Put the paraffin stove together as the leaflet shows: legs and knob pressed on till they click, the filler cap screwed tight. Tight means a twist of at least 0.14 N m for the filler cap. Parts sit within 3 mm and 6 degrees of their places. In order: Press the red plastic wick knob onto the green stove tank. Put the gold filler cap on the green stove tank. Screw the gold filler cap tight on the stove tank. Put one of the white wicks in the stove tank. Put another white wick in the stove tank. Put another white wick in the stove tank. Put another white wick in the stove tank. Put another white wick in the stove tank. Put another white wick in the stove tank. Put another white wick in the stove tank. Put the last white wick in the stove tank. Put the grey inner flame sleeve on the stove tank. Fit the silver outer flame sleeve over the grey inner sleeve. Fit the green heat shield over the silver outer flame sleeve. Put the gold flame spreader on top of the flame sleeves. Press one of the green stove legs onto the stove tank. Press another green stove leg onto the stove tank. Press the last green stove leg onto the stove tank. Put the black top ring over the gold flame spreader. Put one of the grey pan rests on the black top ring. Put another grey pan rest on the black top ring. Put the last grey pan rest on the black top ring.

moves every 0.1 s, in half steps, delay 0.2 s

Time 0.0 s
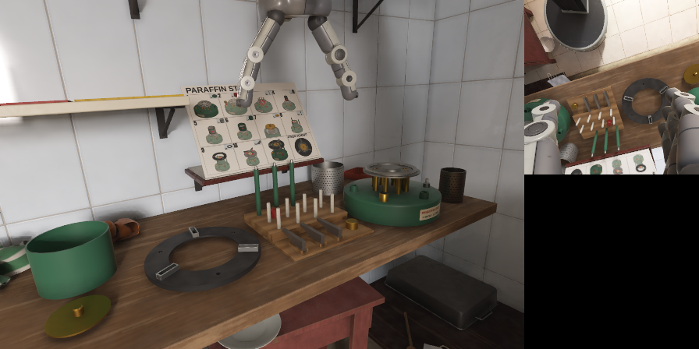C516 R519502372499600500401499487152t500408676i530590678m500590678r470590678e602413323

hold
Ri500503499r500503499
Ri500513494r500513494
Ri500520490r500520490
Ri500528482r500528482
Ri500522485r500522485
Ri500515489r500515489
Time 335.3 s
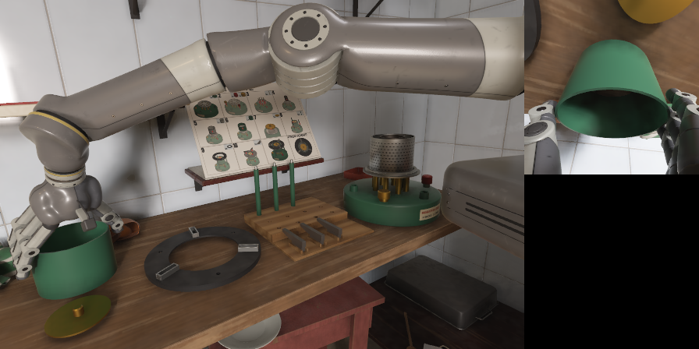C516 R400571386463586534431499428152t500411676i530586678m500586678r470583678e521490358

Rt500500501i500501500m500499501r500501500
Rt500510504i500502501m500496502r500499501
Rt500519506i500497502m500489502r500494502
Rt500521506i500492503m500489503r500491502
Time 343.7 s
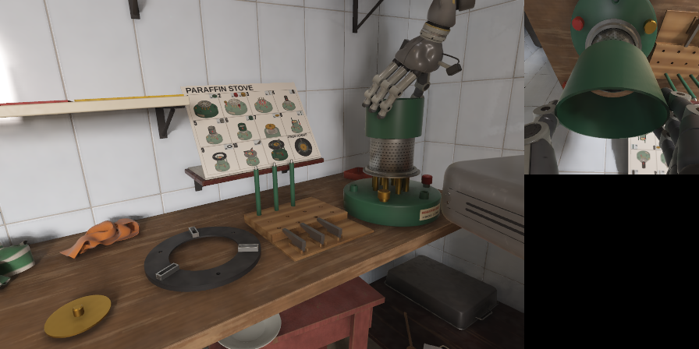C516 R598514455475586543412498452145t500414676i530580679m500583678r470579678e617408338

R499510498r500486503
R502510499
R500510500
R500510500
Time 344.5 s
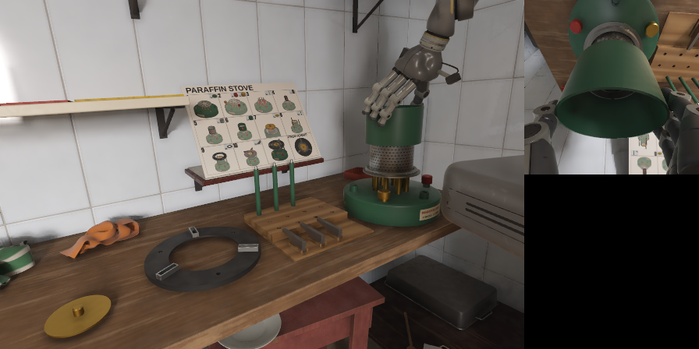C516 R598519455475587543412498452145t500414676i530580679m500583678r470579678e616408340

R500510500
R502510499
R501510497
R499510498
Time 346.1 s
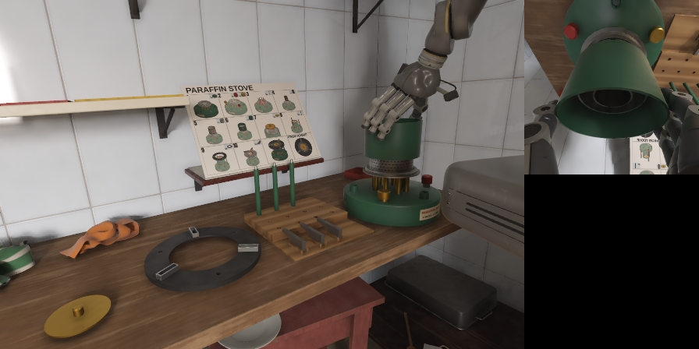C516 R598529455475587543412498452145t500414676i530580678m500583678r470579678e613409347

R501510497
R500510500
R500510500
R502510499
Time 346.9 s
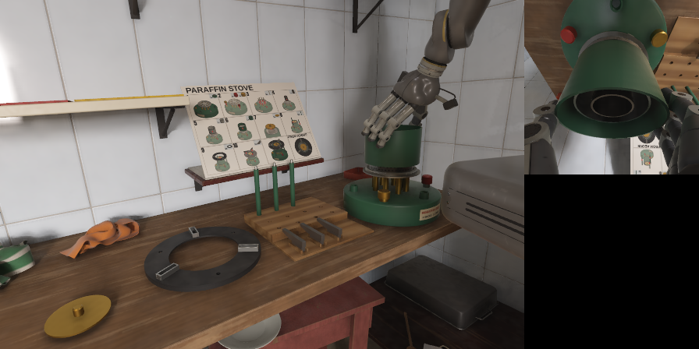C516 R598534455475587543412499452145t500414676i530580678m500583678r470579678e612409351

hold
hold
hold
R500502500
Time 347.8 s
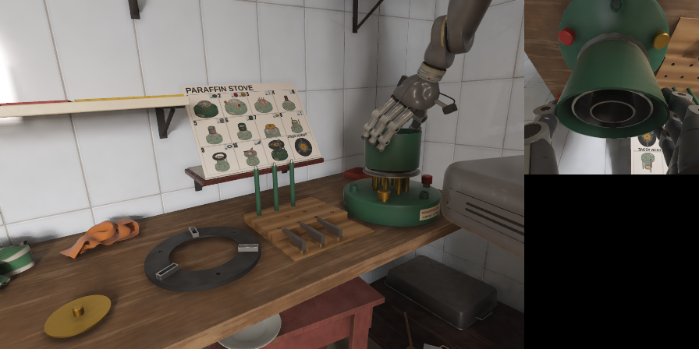C516 R598536455475587543412498452145t500414676i530580678m500583678r470579678e611409352

R500508500
R499508498
R499508498
R500508500e508502505
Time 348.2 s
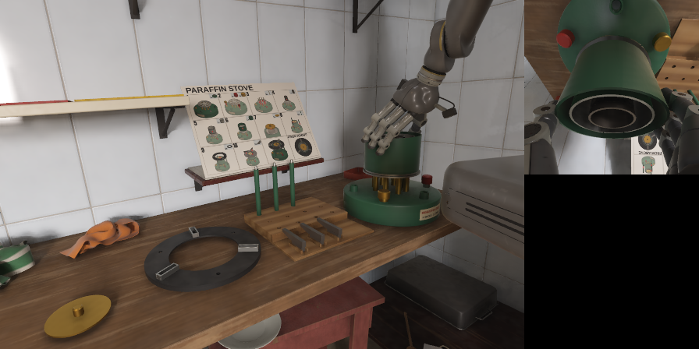C516 R598539455475587543412498452145t500414676i530580678m500583678r470579678e611410354

R502508499
R502498499e496500500
hold
hold
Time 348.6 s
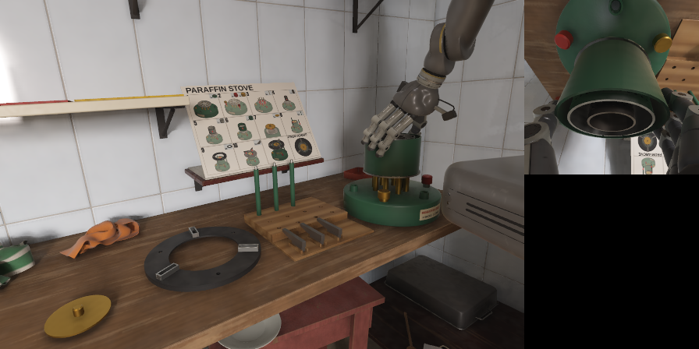C516 R598540455475586544412498452145t500415676i530580678m500583678r470579678e611410355

hold
hold
hold
R498500501t500508503i500498501m500492502r500493502
Rt500501500i500501500m500500501r500500501
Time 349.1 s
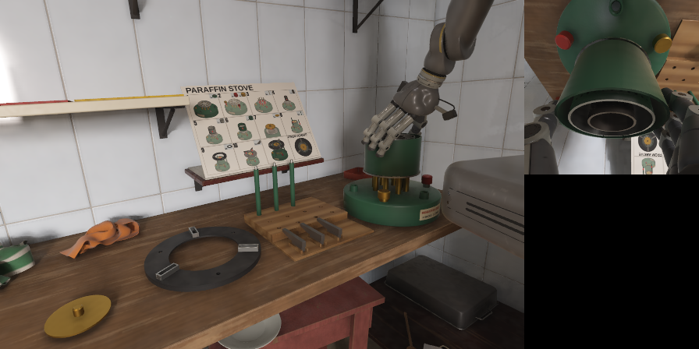C516 R598540455475587543412498452145t500415676i530580678m500583678r470579678e611410355

Rt500499500i500502500m500501500r500501500
Rt500498500i500503500m500502500r500502500
Rt500497501i500504500m500503500r500503500
Rt500494500i500507500m500504501r500509500
Rt500490496i500514495m500514495r500516495
Rt500490494i500512495m500511495
Rt500489493i500509496m500507496
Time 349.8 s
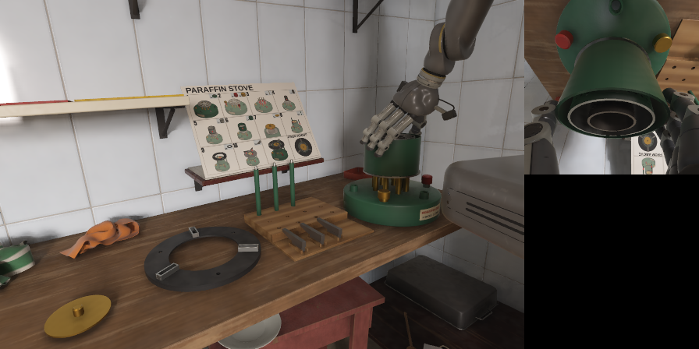C516 R598540455475586543412498452152t500407675i530588678m500590678r470588678e611410355

Rt500495497
Rt500499500
hold
hold
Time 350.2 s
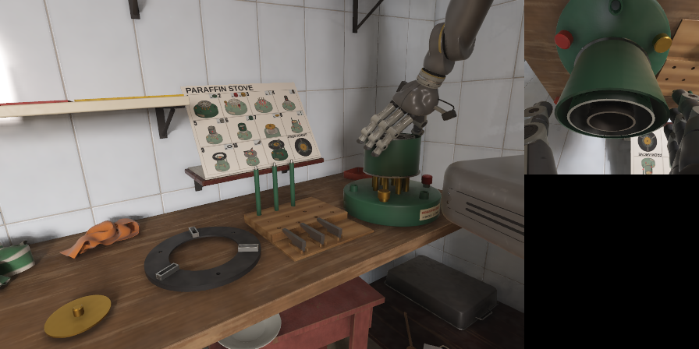C516 R598540455475586543412498452152t500397670i530599673m500599673r470598674e611410355

hold
hold
hold
R501492497
R503482497
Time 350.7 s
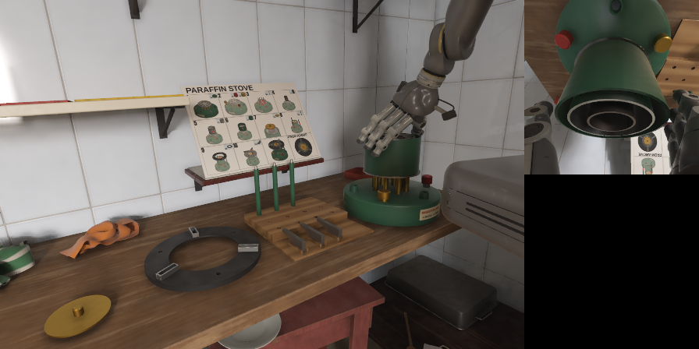C516 R598540455475587543412498452152t500399671i530599673m500599673r470599673e611410355

R502468499
R500458500
R500454496
R500454489
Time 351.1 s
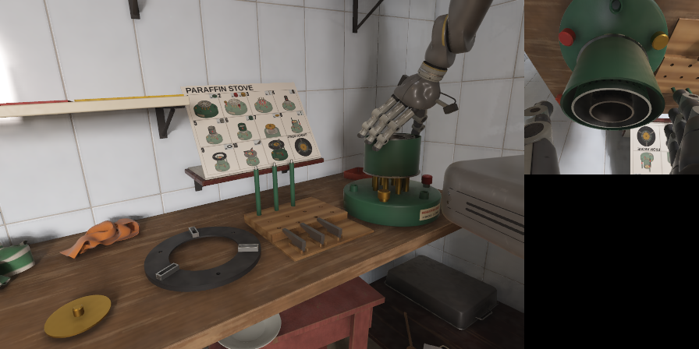C516 R598533455475586544412499452152t500399671i530599673m500599673r470599673e612409349

R496456482
R492462477
R493472481
R497482486
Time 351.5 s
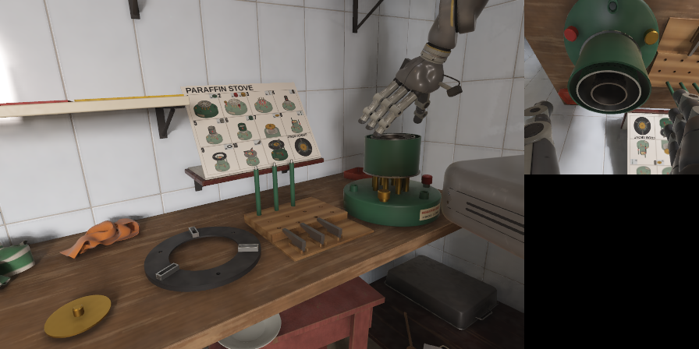C516 R597524451475586544412499452152t500399671i530599673m500599673r470599673e616408339

R500490494
hold
R498500501
hold
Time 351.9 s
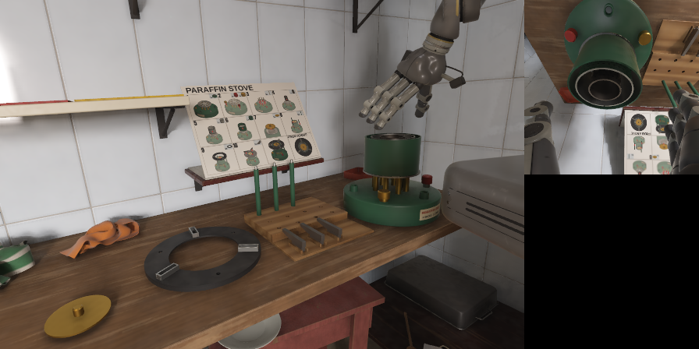C516 R597521449475586544412499452152t500399671i530599673m500599673r470599673e618408336

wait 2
Rt500501500i500501499r500501499
Rt500503502i500508496m500498502r500508496
Rt500505503i500517491m500495503r500516491
Rt500507504i500522486m500493504r500522486
Ri500515490m500493503r500516490
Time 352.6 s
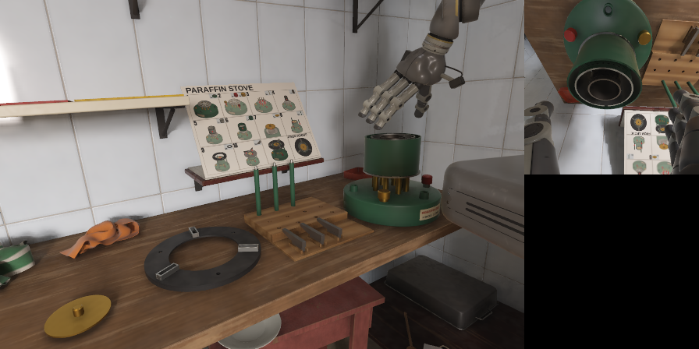C516 R597521449475587543412498452152t500400672i530603671m500598674r470603671e617408336

Ri500511491m500496502r500509494
Rr500505496
Rt500501501
Rr500503497
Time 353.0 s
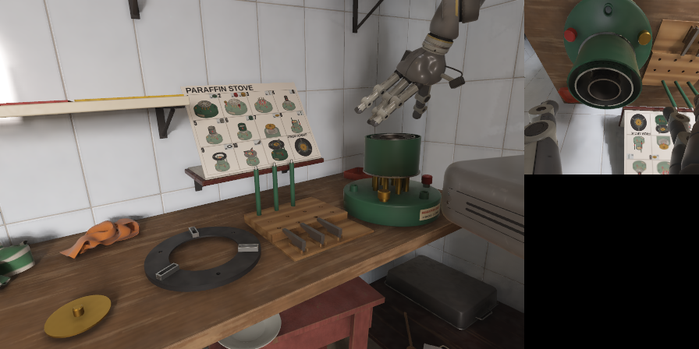C516 R597521449475586543412498452152t500406675i530622659m500591677r470623659e617408336

R497500497r500504496
R490500495
R478498487499498498500t500509500m500491500r500503497
R465498479497494497500t500512500m500487500
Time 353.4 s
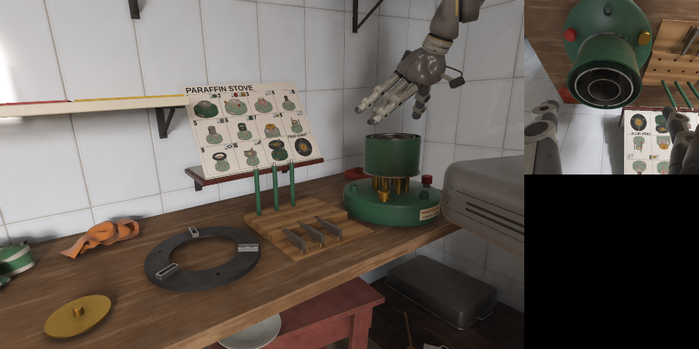C516 R596521449475586543412498452152t500407676i530625657m500591678r470622660e618408335

R451496471497492497500t500511499m500488500
R439496463495492498500t500509499m500489500
R428498456494490496500t500508499m500488500
R425500453494488496500t500508500m500488500
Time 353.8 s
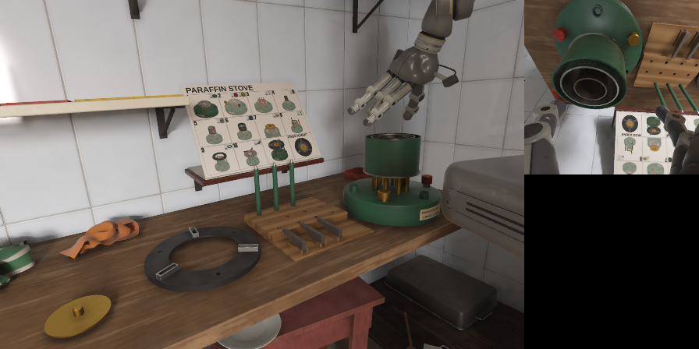C516 R587521444475588541414499449136t500419676i530625657m500578678r470621660e618408332

R421500453494488496500t500507500m500488500
R418500451492488496500t500507500m500488500
R414502453492488495500t500507500m500488500
R415506455493488494500t500508500m500488500
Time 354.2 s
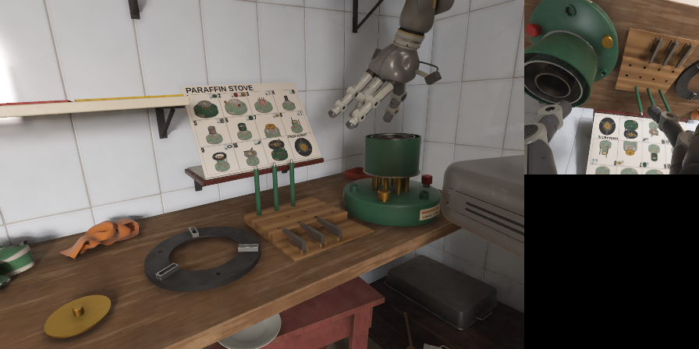C516 R570520433475590535419500442113t500427676i530625657m500563678r470621660e618408329

R415510455494486496500t500509500m500488499
R415514455495484498500t500509500m500488494
R416520457495484498500t500510499m500488488
R414526457497486497500t500510500m500487484
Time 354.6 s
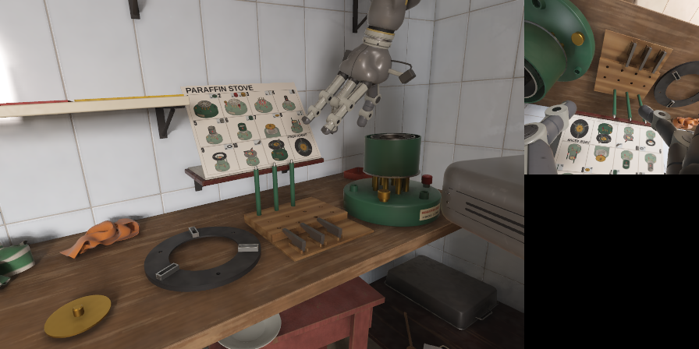C516 R551522422476593528425501434090t500436676i530625657m500549677r470621660e614408333

R414526457497486497500t500510500m500489488
R419522455497486497500t500510499m500490493
R422520456497486497500t500512492m500491498
R418522458497484497500t500512487m500494499
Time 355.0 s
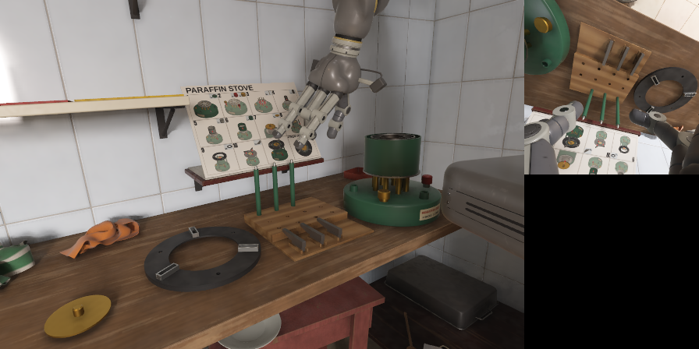C516 R532528413476594523432501426063t500446676i530625657m500533661r470621660e607408340

R412522458497484497500t500512484m500496500
R412522458497484497500t500512488
R414524457497484497500t500509493
R414526453497486497500t500507498
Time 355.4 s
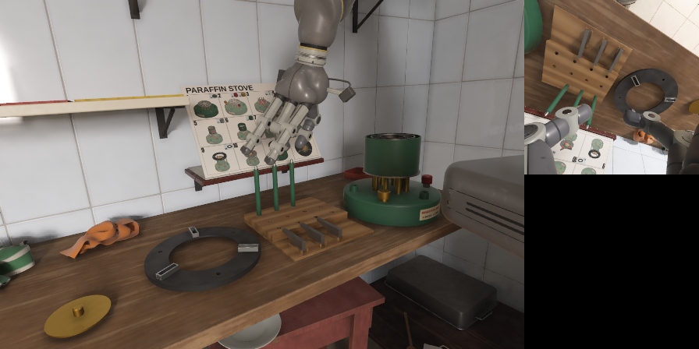C516 R514532403477596518441502419040t500462662i530625657m500525660r470621660e597410349

R414526453497486497500t500505500
R412524454497484497500t500497503m500499500
R415524455497484497500t500503501r500505496
R415526455497484499500t500503500
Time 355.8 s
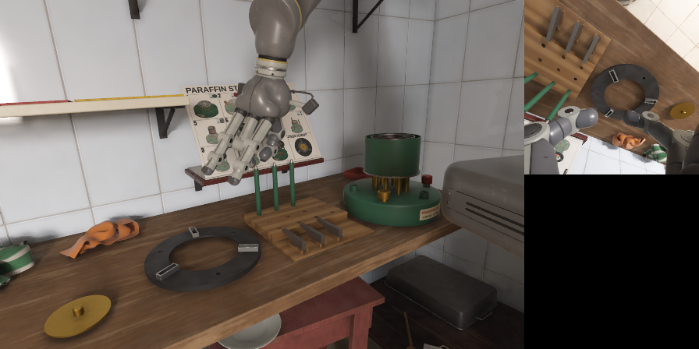C516 R495538393479597513451502413031t500470658i530625657m500525660r470621660e583416357

R412528454497486499500
R411526454497486497500r500501499
R416524457497486497500
R423524460497486499500
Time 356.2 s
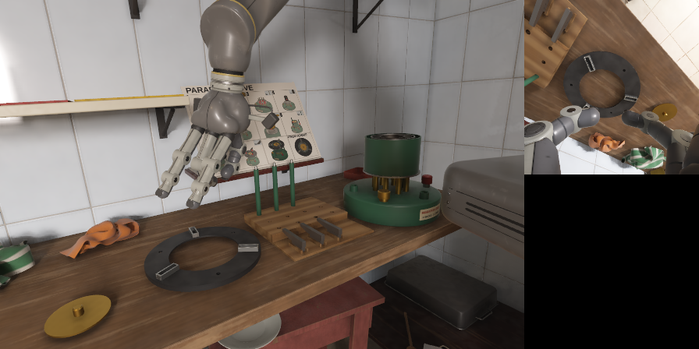C516 R475544383481598509461501408029t500472658i530625657m500524660r470625657e568424362

R429526463497488499500
R430528462499488498500
R431532464499490498500
R436532466499492498500
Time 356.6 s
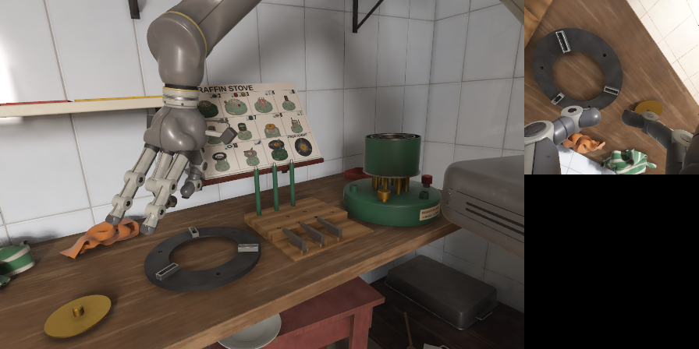C516 R458550374483598505470500404028t500473658i530625657m500524660r470625657e554435363

R442532470500492500500
R443532472498492501500
R445534471498492501500
R447534473500492500500
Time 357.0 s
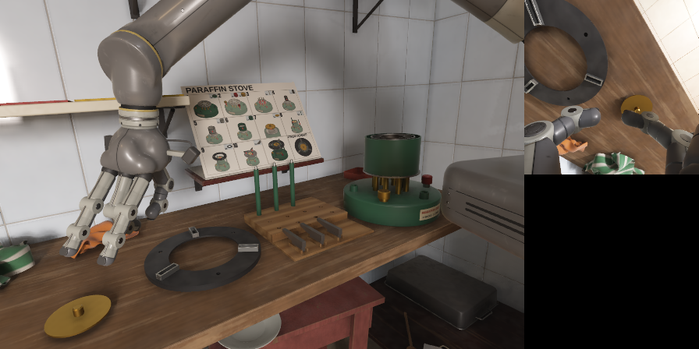C516 R446556367485599504476500403028t500473658i530625657m500524660r470625657e544443362

R447534473500492500500
R448532475500494500500
R449530476500494500500
R450528476500494500500
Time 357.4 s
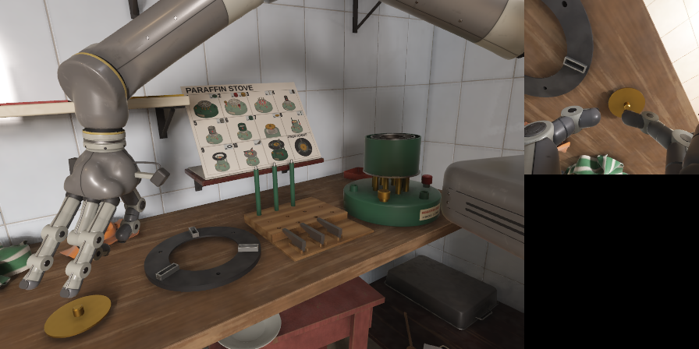C516 R432565360486599502483499401028t500473658i530625657m500524660r470625657e532460359

R457526477500494500500
R468520482500494500500
R476514488500496500500
R485508493
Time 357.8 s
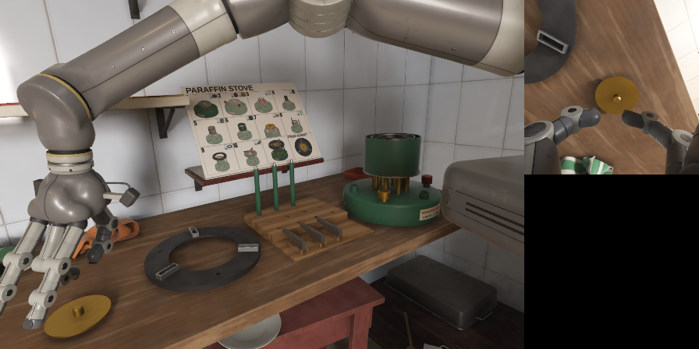C516 R422571355487599501487500401028t500473658i530625657m500524660r470625657e524473354

R492504495
hold
R500500500
hold
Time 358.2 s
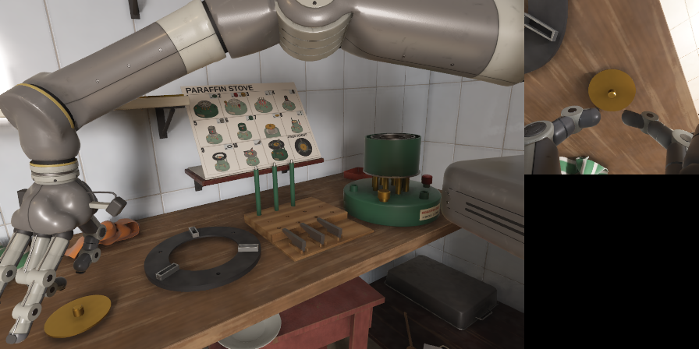C516 R419573353488599501488500401028t500473658i530625657m500524660r470625657e523477352

hold
R502504499
R500508500
R500514500
R500520500
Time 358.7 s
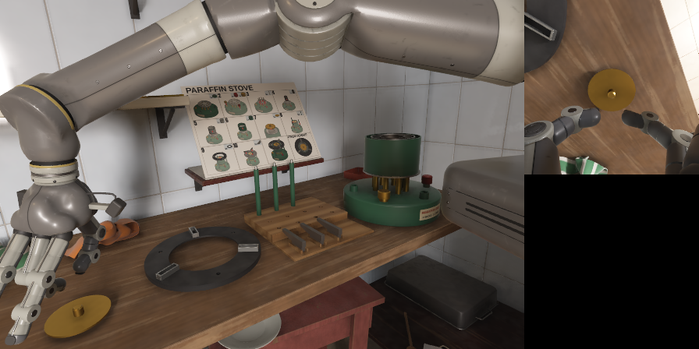C516 R419573353487599501488500401028t500473658i530625657m500524660r470625657e523478353

R500524500
R500526500
R500528500
R500526500
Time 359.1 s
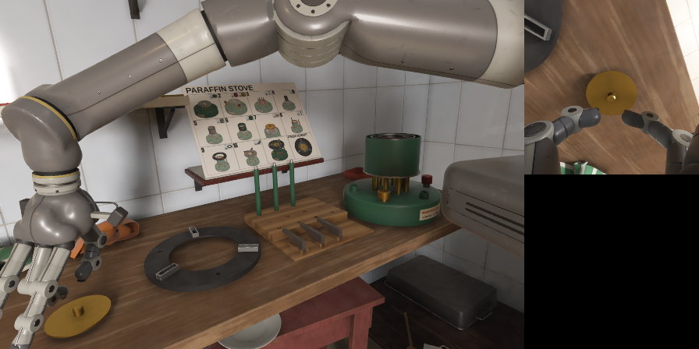C516 R419577353487599501488500401028t500473658i530625657m500524660r470625657e522480353

R500524500
R500522500
R500518500
R500510500
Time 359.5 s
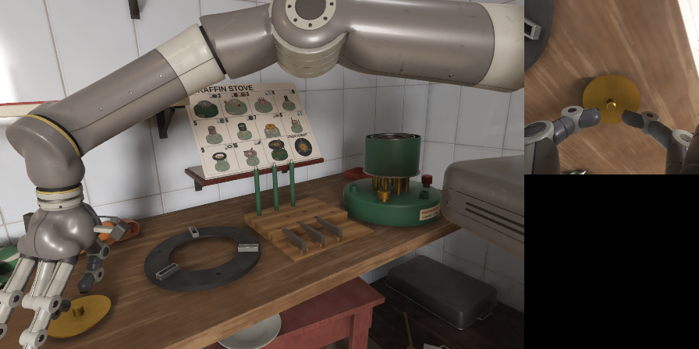C516 R419584353488599501488500401028t500473658i530625657m500524660r470625657e521484353

R500504500
hold
hold
hold
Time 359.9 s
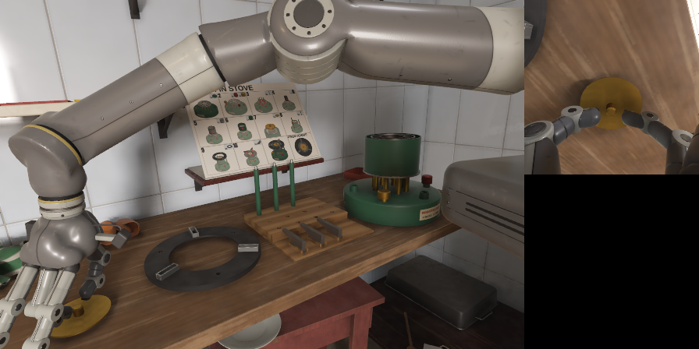C516 R419586353487599501488500401028t500473658i530625657m500524660r470625657e521485353

R502502499
R502506499
R502506499
R502508499
R502508499
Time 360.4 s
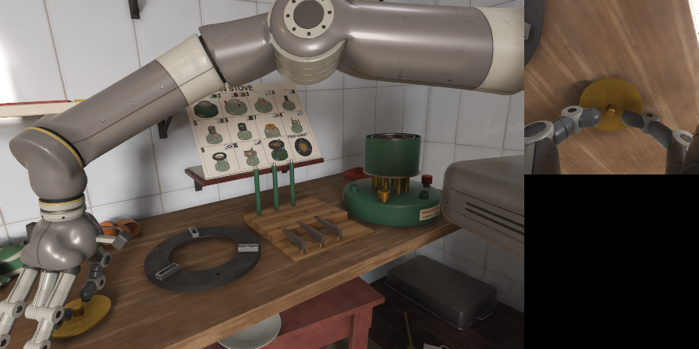C516 R419587353487599501488500401028t500473658i530625657m500524660r470625657e521485353

R500510500
R499508498
R499508498
R500506500m500501500
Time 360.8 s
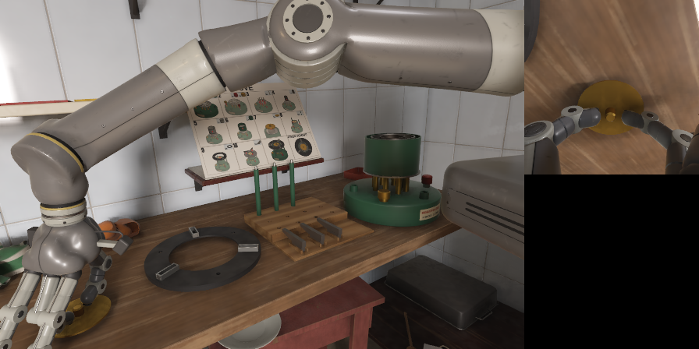C516 R419589353487599501488499401028t500473658i530625657m500524660r470625657e520487352

R500500500
hold
R502500499
hold
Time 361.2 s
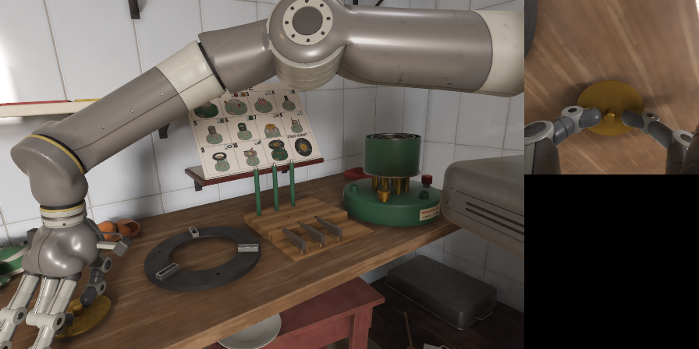C516 R419589353487599501488500401028t500473658i530625657m500524660r470625657e520487352

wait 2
Rt500503500m500497500
Rt500505500m500495500
hold
Rt500504500m500495500
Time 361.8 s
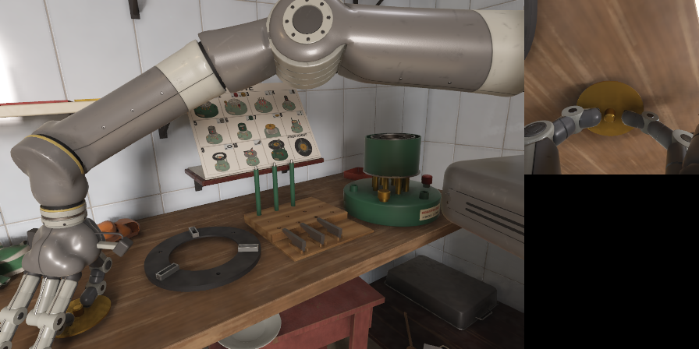C516 R419589353487599501488500401024t500475658i530625657m500522660r470625657e520487352

Rt500503500m500495500
Rt500503500
Rt500503500m500495500
Rt500499500m500495500
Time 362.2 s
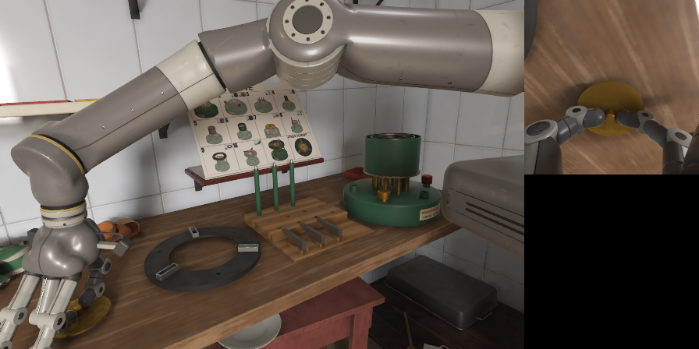C516 R419589353487599501488500401015t500479658i530625657m500517660r470625657e520487352

Rt500500499i500499501m500498499r500499501
R500500500t500502498i500496504m500496497r500496504
Rt500505497i500493506m500494496r500493506
Rt500504498i500493506r500492507
Rt500505498i500492506m500494497r500490508
R500496500i500492506r500492506
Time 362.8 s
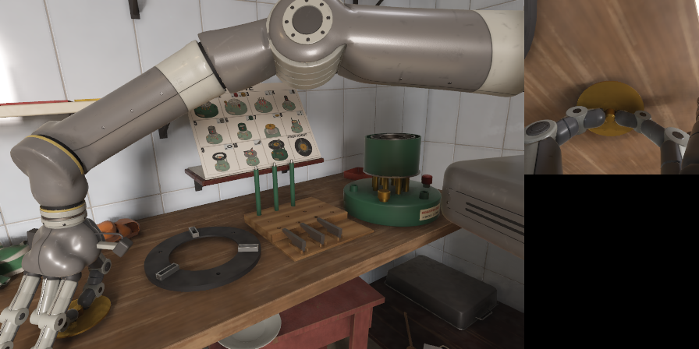C516 R419589353487599501488500401012t500480657i530620661m500514659r470619662e520487352

R500494500i500492506m500493497
R501492502i500492505r500495503
R503490501i500492505
R500486500i500492505r500498501
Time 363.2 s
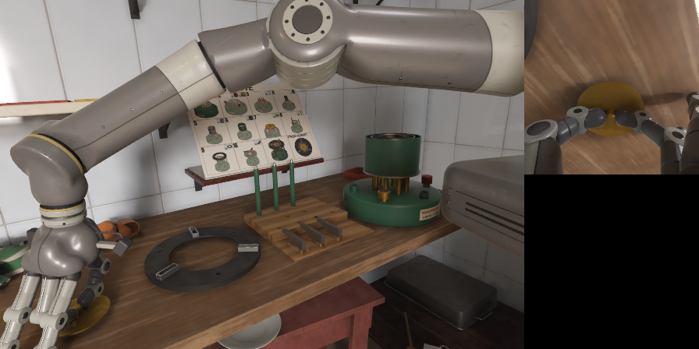C516 R419589353487599501488500401011t500480657i530612667m500514659r470611668e520487352

R500482500i500492505r500495503
R502482499i500492504r500494503
R502484499
R502484499r500496502
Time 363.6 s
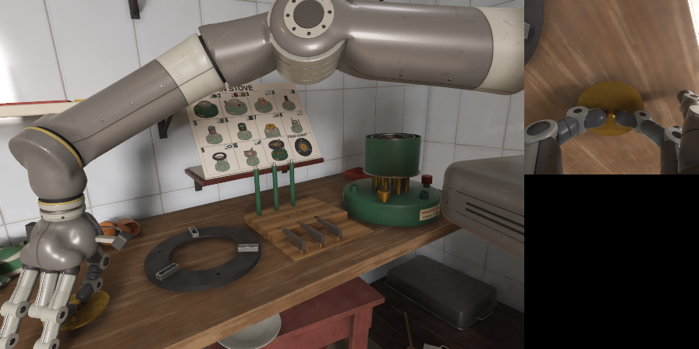C516 R419586353487599501488500401011t500480657i530602673m500514659r470606671e521484353

R499486498i500497501r500495502
R500488500
R500494500
R500496500r500496501
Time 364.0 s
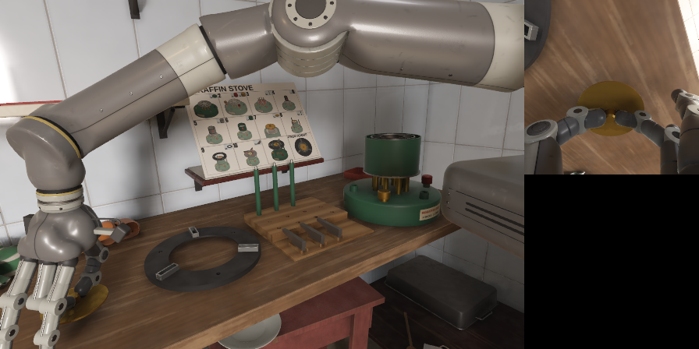C516 R419582353487599501488499401011t500480657i530596676m500514659r470599674e521482352

hold
hold
R505496502
R511492507
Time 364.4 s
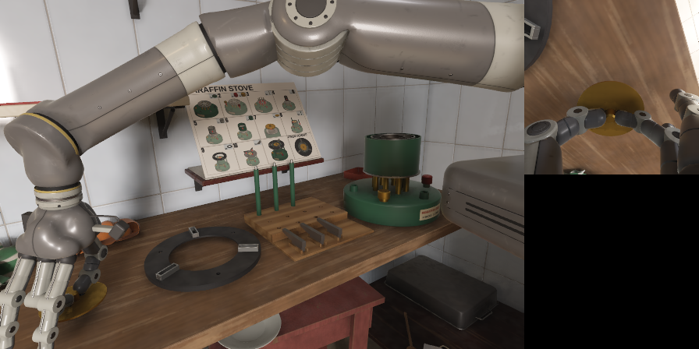C516 R419582353487599501488500401011t500480657i530595676m500514659r470594676e521482352

R521484509500502500500
R528476513500504500500
R540468515500506500500
R549460522500506500500
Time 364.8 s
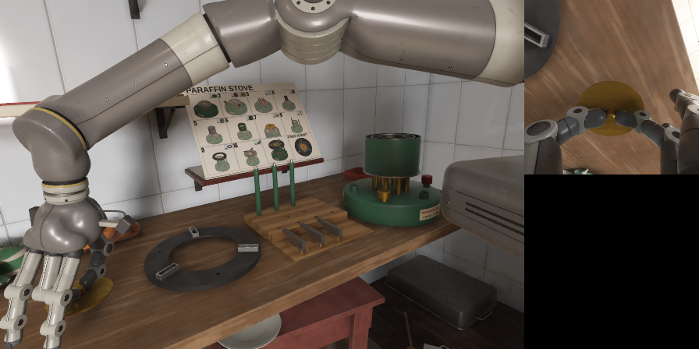C516 R423579355487599501487500401011t500480657i530595676m500514659r470594676e524475355

R557454526500508500500
R562452530499510498500
R565450531499510498500
R566448535499510498500
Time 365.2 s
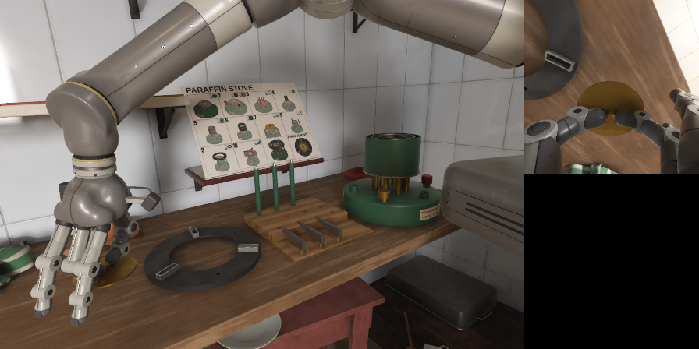C516 R435570360487599502481500402011t500480657i530595676m500514659r470594676e533458360

R568450534499510498500
R570454534499510498500
R571456536499510498500
R571458537499512498500
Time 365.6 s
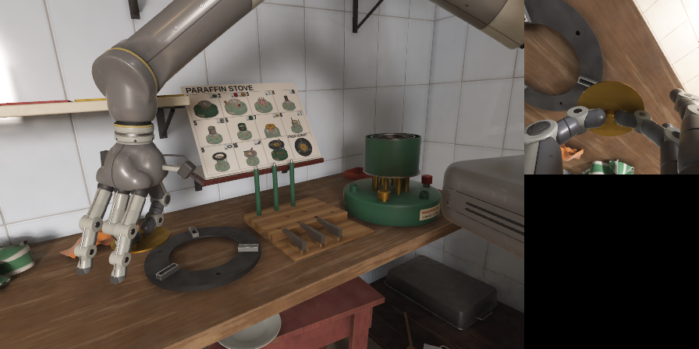C516 R450559368487599503473499404011t500480657i530595676m500514659r470594676e545443363

R573462537499512498500
R576466538499512498500
R575470542501512497500
R577474546501512497500
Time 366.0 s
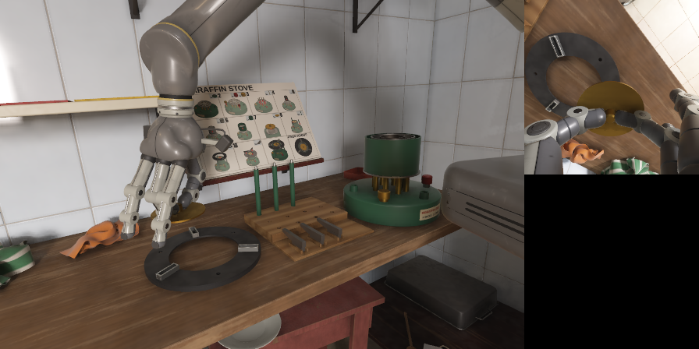C516 R464551375487599504466499406011t500480657i530595676m500514659r470594676e556434365

R579476547499512498500
R580476549499514498500
R580478549499514498500
R578480550499512498500
